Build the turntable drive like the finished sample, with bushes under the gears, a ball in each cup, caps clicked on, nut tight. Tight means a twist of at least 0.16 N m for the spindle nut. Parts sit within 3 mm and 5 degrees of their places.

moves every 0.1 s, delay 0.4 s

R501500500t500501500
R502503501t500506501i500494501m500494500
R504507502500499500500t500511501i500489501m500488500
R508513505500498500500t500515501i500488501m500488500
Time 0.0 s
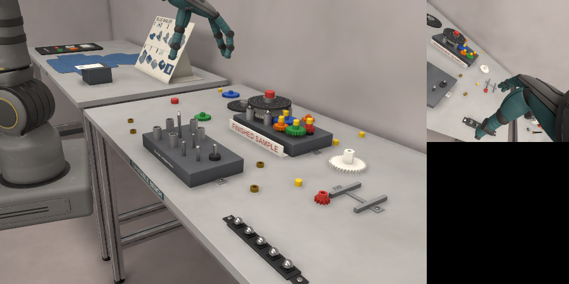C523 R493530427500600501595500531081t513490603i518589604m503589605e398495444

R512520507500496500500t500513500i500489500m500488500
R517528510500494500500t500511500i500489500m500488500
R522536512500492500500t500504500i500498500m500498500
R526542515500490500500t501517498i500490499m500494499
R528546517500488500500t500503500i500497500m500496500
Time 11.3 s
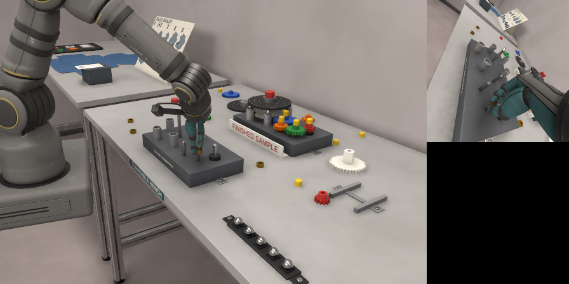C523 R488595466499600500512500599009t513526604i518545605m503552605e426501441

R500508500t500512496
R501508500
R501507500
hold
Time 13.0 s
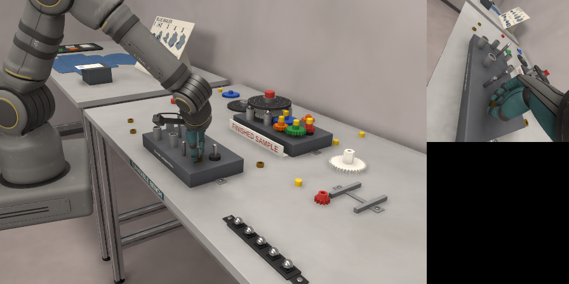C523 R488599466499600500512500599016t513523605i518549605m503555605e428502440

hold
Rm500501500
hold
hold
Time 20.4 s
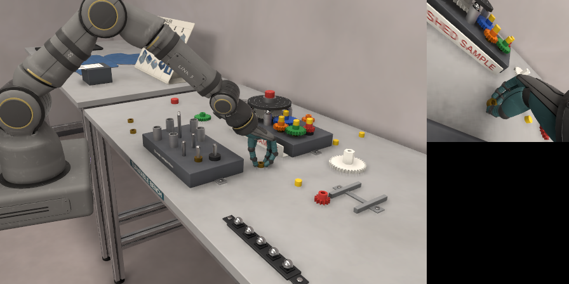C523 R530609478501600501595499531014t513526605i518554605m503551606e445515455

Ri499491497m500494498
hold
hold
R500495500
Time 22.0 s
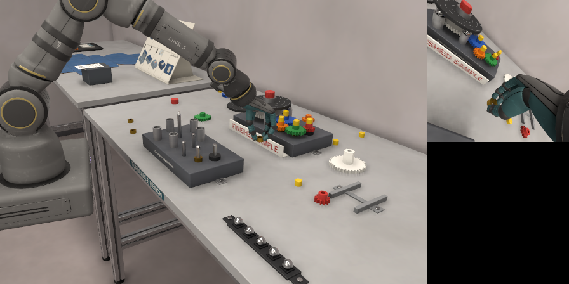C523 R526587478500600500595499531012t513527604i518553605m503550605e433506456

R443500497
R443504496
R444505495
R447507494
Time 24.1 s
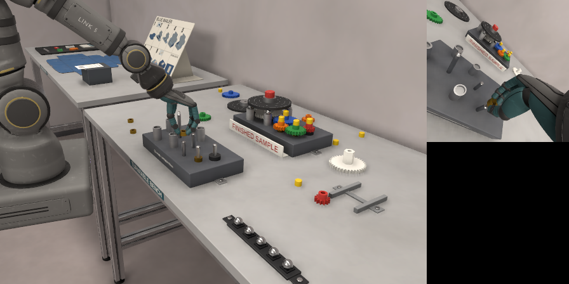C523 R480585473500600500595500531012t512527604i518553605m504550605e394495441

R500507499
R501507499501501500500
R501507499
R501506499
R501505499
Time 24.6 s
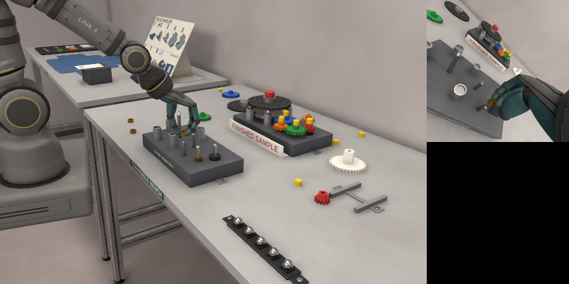C523 R480586473500600500595500531012t512527604i518553605m504550605e395495442

R501505500t502513496
R501505500
hold
R501504500
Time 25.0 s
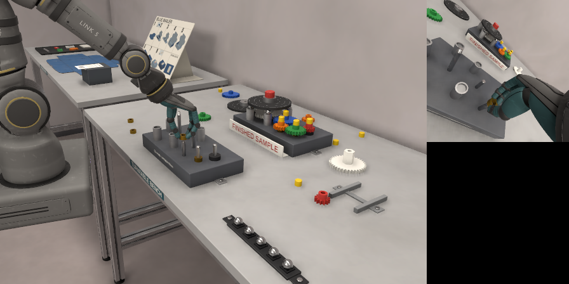C523 R480588473500600501595500530012t512527604i518553605m504550605e396495442

R500504500
R500504501
R501504501
R501505500
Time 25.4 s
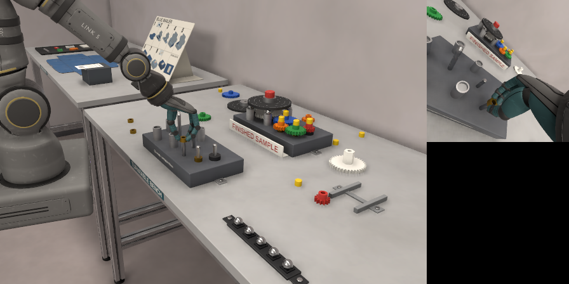C523 R480590473500600501595500530012t513527604i518553605m504550605e397495443

R501506500
R501506500
R501506500
R501507500
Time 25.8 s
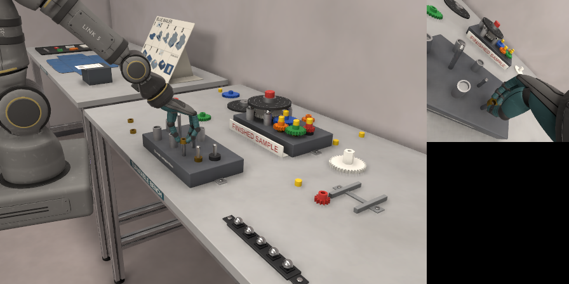C523 R480591473500600501595500530012t513527604i518553605m504550605e398495443

R500507500
R500508500
R500508500
R500508500
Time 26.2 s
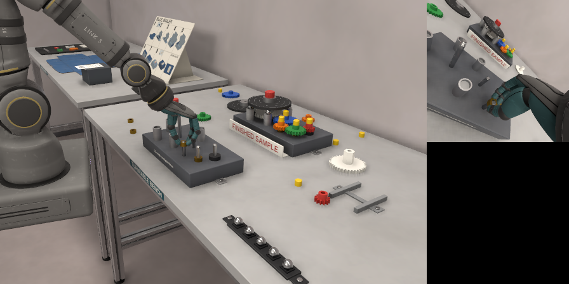C523 R480593473500600501595500530012t513527604i518553605m504550605e400495444

R500508500
R500507500
R500508500
R500508500
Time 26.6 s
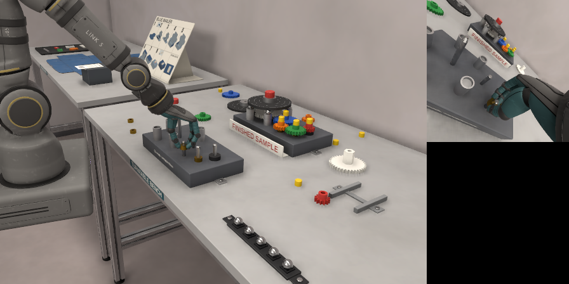C523 R480595473500600501595500530012t513527604i518553605m504550605e402495444

R501508500
hold
hold
hold
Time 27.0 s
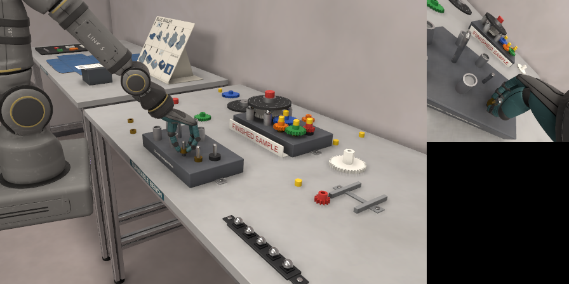C523 R480598473500600501595500530012t513527604i518553605m504550605e404495445

hold
hold
hold
hold
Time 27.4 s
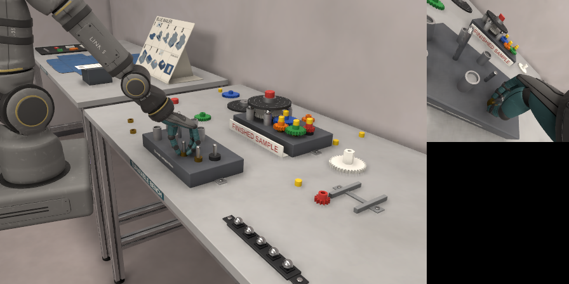C523 R480599473500600501595500530012t513527604i518553605m504550605e405495446

Rt500507499i500496499m500497499
Rt500501500i500499500m500499500
Rt500499500i500501500m500501500
R500501500t500499500i500502500m500502500
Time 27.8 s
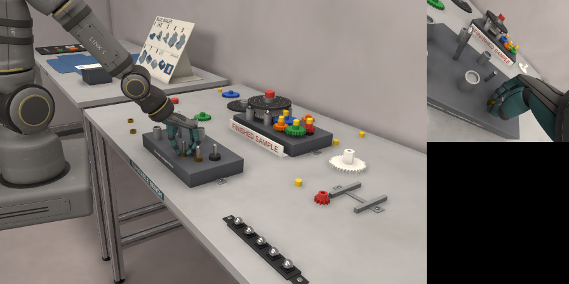C523 R480599473500600501595500530012t513527604i518553605m504550605e405495446

Rt500498500i500503500m500503500
Rt500498500i500503500m500503500
Rt500492500i500508500m500511500
Rt500489500i500511500m500513500
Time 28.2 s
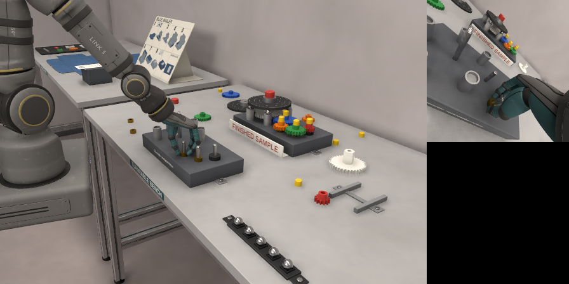C523 R480599473500600501595500530015t513525605i518554605m503552605e405495446

Ri500508500
Rm500505500
hold
hold
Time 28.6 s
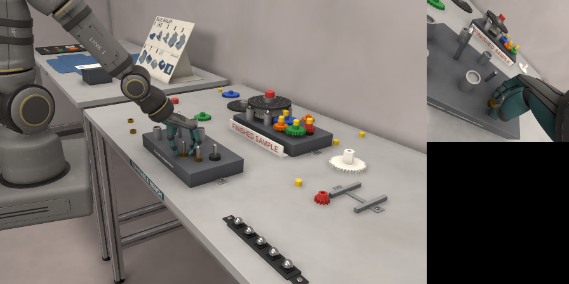C523 R480600473500600501595500530030t513519605i518562605m503561606e405495446

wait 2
R501497500
R501493500
R500486500
R500477499
R498467500e471499495
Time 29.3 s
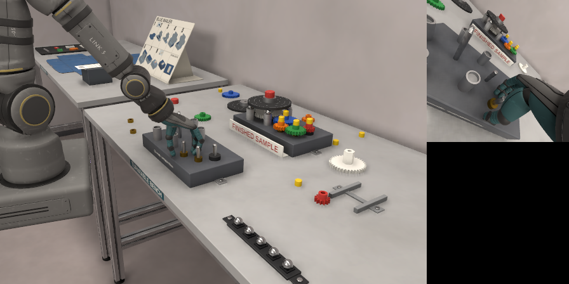C523 R480600473500600501595500530040t512513605i518566605m503566606e405495445

R497458502
R493455510499498500500
R487457523500495500500
R481465535500491500500
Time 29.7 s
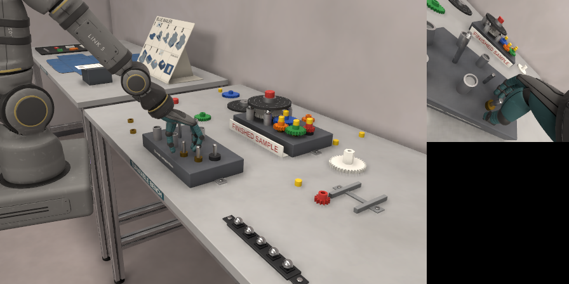C523 R480595473500600501595500530040t512513605i518566605m503566606e400495443

R477476543500488500500
R474485548500486501500
R471492551500484501500
R468495552500483501500
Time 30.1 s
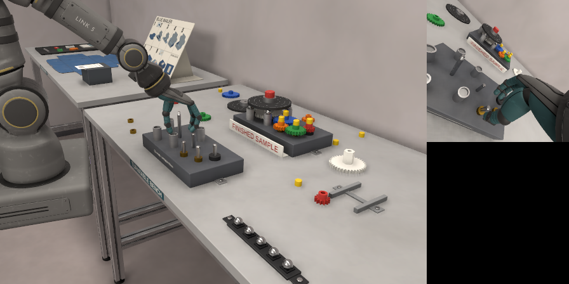C523 R477582477500600501594499533040t512513605i518566605m503566606e389495441

R466497551501481500500
R465499550501480500500
R464503548501480500500
R464506547500480501500
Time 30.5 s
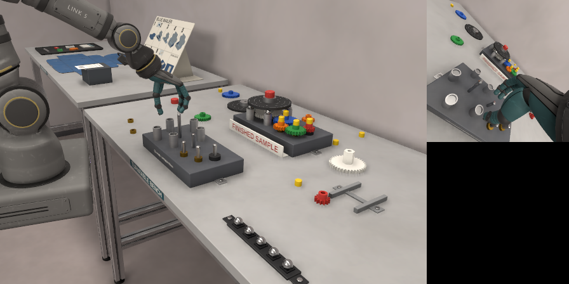C523 R469576492500600500588500547040t512513605i518566605m503566606e386496440

R463507547500480501500
R463508548500481501500
R463509548501482500500
R463513547501483500500
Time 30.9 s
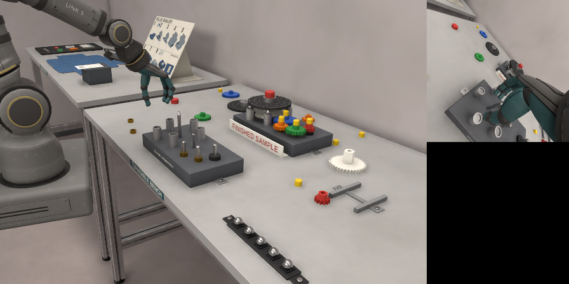C523 R457576507500600501577499564040t512513605i518566605m503566606e388496440

R464519545501485500500
R470527539501488501500
R479536529501492501500
R488539519501495501500
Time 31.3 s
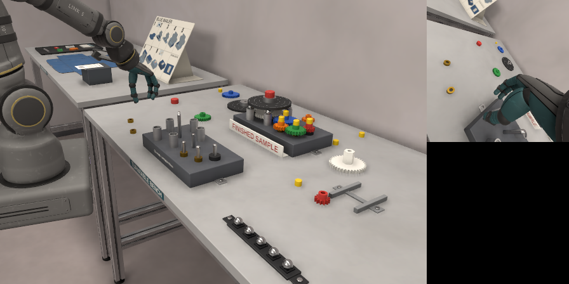C523 R445579522500600500562500579040t512513605i518566605m503566606e392495444

R493538509
R496531504
R497523501
R499514500
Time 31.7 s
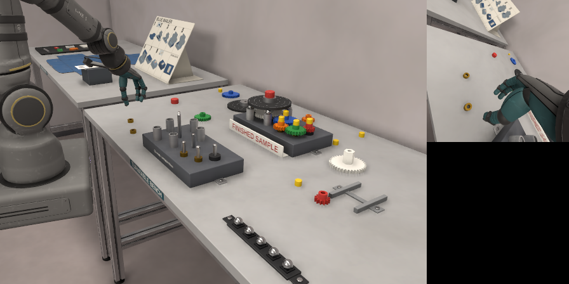C523 R436588534500600500551500586040t512513605i518566605m503566606e401495453

R500507499
hold
hold
hold
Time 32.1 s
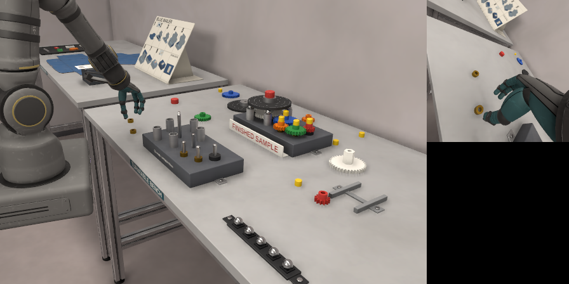C523 R434598536499600501550500587040t512513605i518566605m503566606e406496458

hold
hold
hold
hold
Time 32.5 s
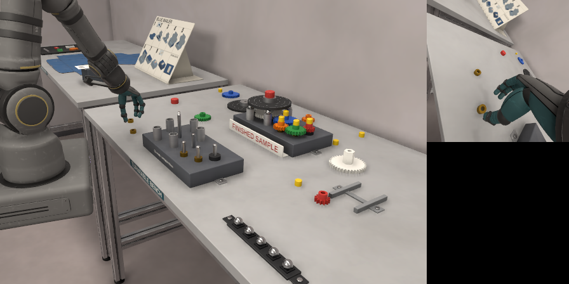C523 R434599536499600501550500587040t512513605i518566605m503566606e406496458

R502499499
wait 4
R501502499
R501505498
R501510498
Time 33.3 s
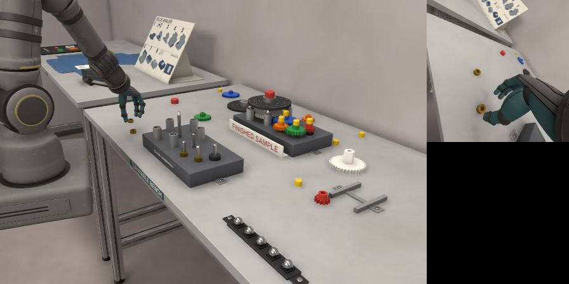C523 R435599536499600501550500587040t512513605i518566605m503566606e406496458

R501515498
R500519498
R500522498e512506513
R500521498500500500500
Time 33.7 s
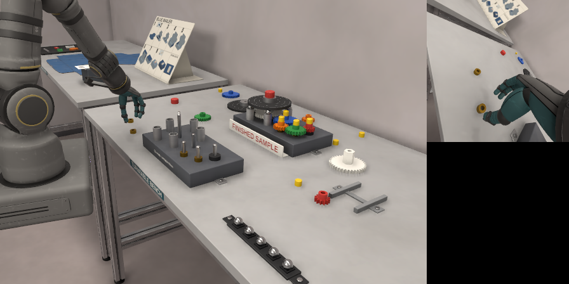C523 R435600535499600501550500587040t512513605i518566605m503566606e406497459

R500518499
R500513499
R500509499
hold
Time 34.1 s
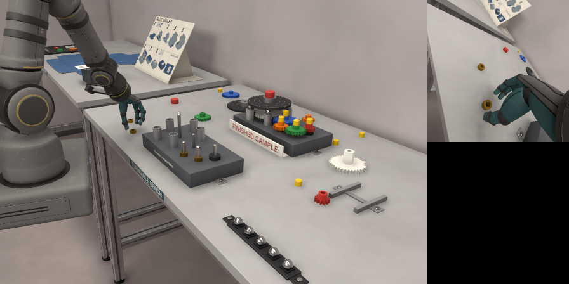C523 R435607535499600500550500587040t512513605i518566605m503566606e410498463

hold
hold
hold
Rt500505500i500497500m500497500
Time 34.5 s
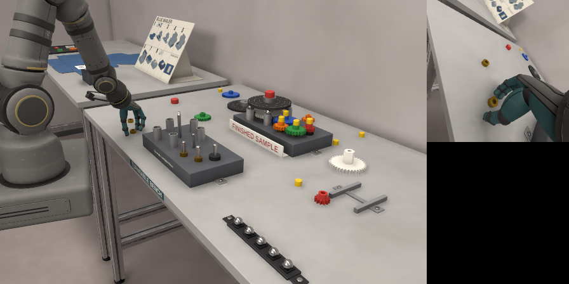C523 R434610535500600501550500587040t512513605i518566605m503566605e413499465

Rt500507500i500495500m500495500
hold
Ri500495500m500495500
Rt500507499i500495500m500495500
Ri500495500m500495500
Rt500507500i500495500m500495500
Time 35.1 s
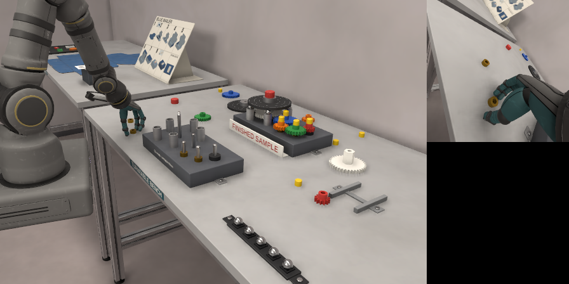C523 R434610534499600500550500587035t512515605i518562605m503562605e413499465

Rt500505500i500495500m500495500
Rt500504500i500494500m500495500
Rt500505500i500494500m500495500
R501500501t500505500i499494500m500495500
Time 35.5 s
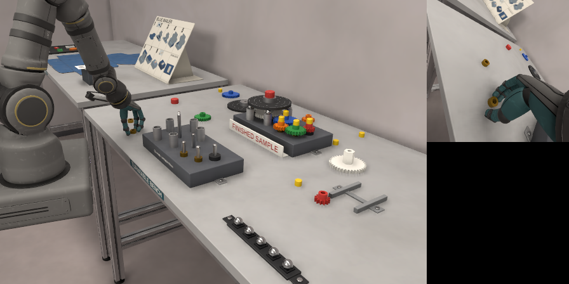C523 R434610535499600501550500587024t512521604i518558606m503556605e413499465

Rt500506500i499493500m500495500
Rt500501500i500498500
Rt501507498i500495498m500499499
Rt501513496i500492497m500498498
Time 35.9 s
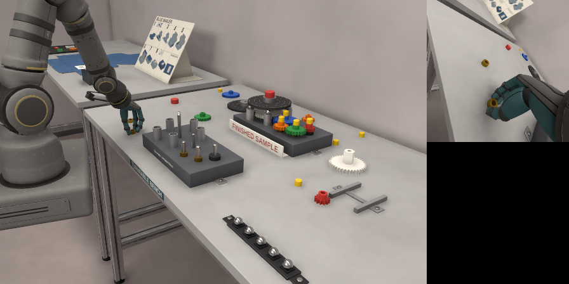C523 R434610535499600501550500587015t512524605i518553606m503551606e413499465

Rt502517495i499490496m500497498
hold
Ri499489496m501495498
hold
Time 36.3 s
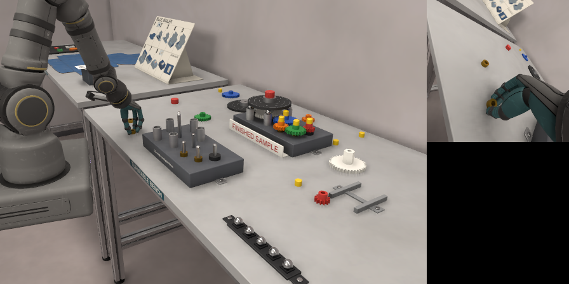C523 R435610535499600501550500587013t512525605i518551606m503549605e413500465

hold
hold
R500496500
R500491500
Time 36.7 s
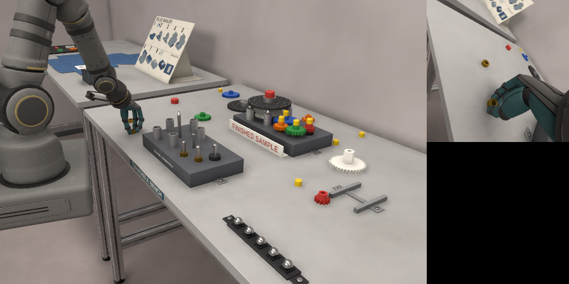C523 R434610535499600500550500587012t512526605i518551606m504549605e413499465

R501483500t501513496i499490497m500496498
R502476500t501511497i499492498m500497499
R501473501
R500472501500501500500
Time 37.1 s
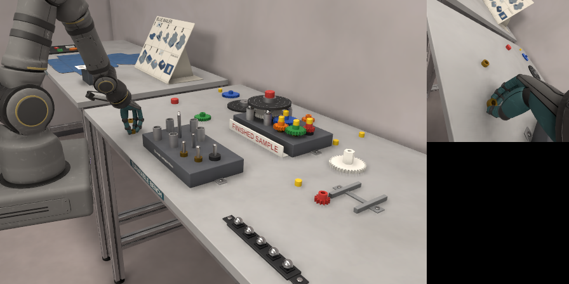C523 R434609535499600500550500587012t512525605i518551606m504549605e412499465

R500473501i500491497
R501466500500503500500
R501458498500505500500
R504450494500508500500
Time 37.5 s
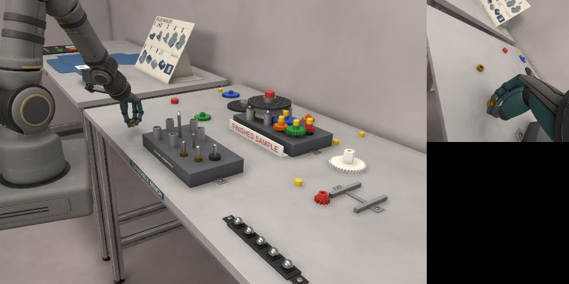C523 R435602535500600501550499586013t512525605i518552606m504550605e406497460

R507448490500510501500
R515453483500511501500
R523460476500512501500t502513496i499491497m500495498
R530471469500513501500t502515496i499490497
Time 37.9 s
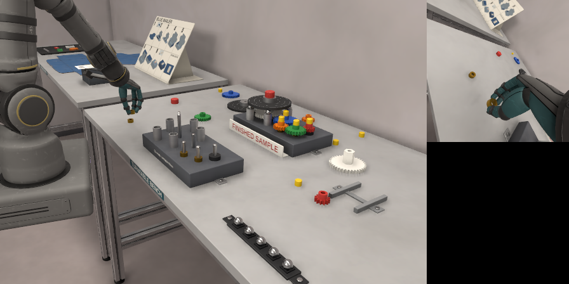C523 R435589535501600501555499584012t512525605i519551606m504550605e401495453

R534481464500514501500t503516495i498489496
R538489462500515500500
R541494462500515500500t502515495
R541497461499515500500
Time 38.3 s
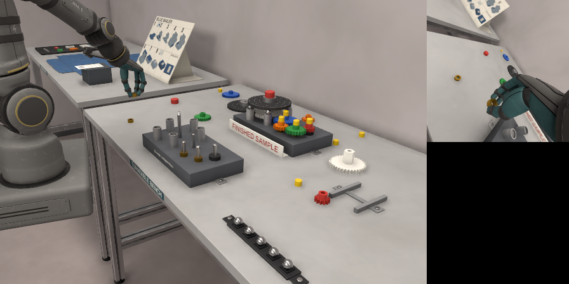C523 R441576529500600501565499576012t512526605i519551606m504549605e394495444

R540499461499515500500
R539500460499515500500
R539501460500515500500
R539502461500514500500
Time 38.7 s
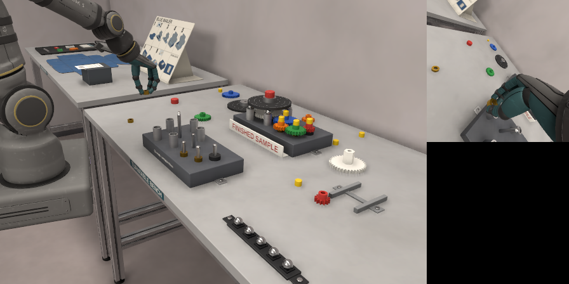C523 R453573518500600502576499565012t514526605i517552606m504549605e391495441

R539505461500513500500
R539509462500511499500
R539513462500510499500t500515495
R536518465499507499500
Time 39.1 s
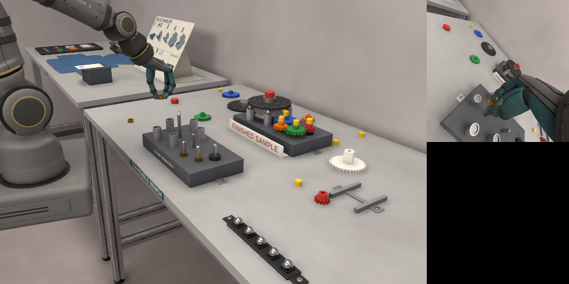C523 R465573505499600501586500552012t514526605i517552606m504549605e391495441

R532521469499505500500
R525522476
R519520481
R514516487
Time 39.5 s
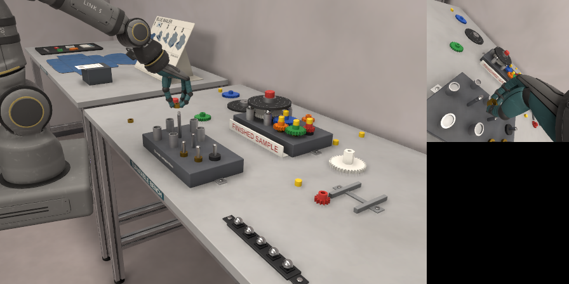C523 R478577494500600501591499542012t513526605i517551606m504549605e395495443

R510513491
R506508495
R503505497
Rt499515495i500489496
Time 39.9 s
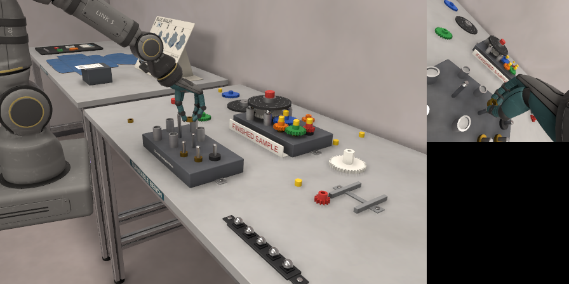C523 R484583487500600501592500540012t513526605i517551606m504549605e401495446

hold
hold
hold
R501501499
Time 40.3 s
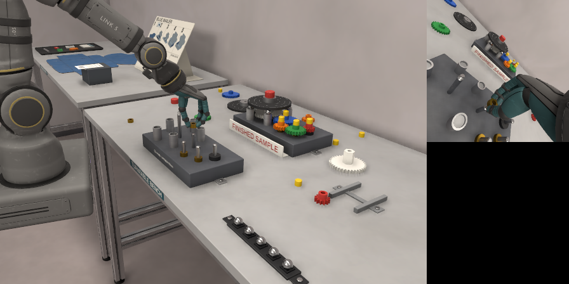C523 R486586486500600501592500540011t513526605i518551606m504549605e403495447

R501503499501501500500
R500505498t502514496
R500506499
R500507499
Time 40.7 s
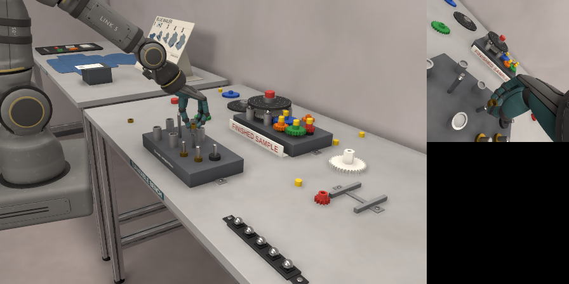C523 R486586486500600501592500540011t511526604i518551606m504550606e403495447

R500507499
R500506499t503515496
R501505499
R501504500
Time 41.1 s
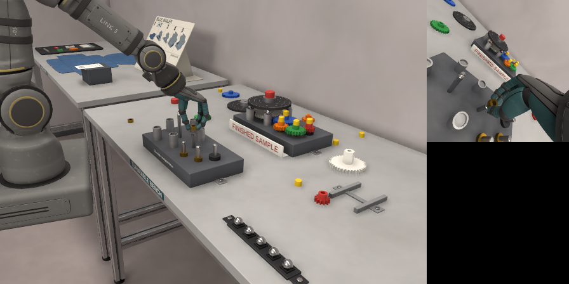C523 R486587486500600502592499539012t511526605i518551606m504549606e404495447

R501504500
R501504500
R500504500
R501504500
